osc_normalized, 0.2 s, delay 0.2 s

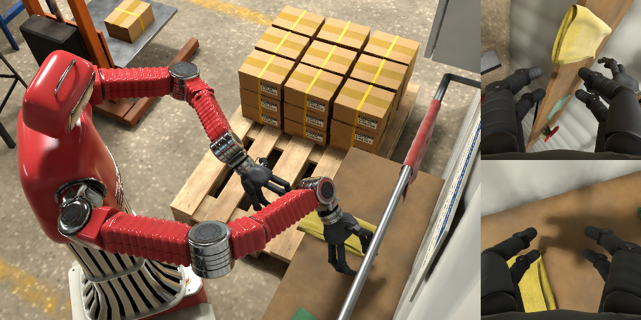R 700 -474 58, 31 -59 -75, -88 -47 0, 64, tips 18 -40 147, 18 40 147, -18 40 146, -18 -40 147. L 560 -255 60, 44 -66 -60, 66 -22 72, 46, tips 18 31 147, 18 -31 146, -18 -31 147, -18 30 147. Camera 327 -979 1352, 11 58 -81, 96 -28 -8

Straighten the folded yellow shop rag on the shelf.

[0.101, 0.093, 0.023, 0.041, 0.019, 0.094, -0.02, 0.000, 0.000, 0.000, 0.000, 0.000, 0.000, 0.000, 0.000, 0.000, 0.000, 0.000, 0.000, -0.025, 0.098, 0.042, 0.000, 0.000, 0.000, 0.27, 0.000, 0.000, 0.000, 0.000, 0.000, 0.000, 0.000, 0.000, 0.000, 0.000, 0.000, 0.000]
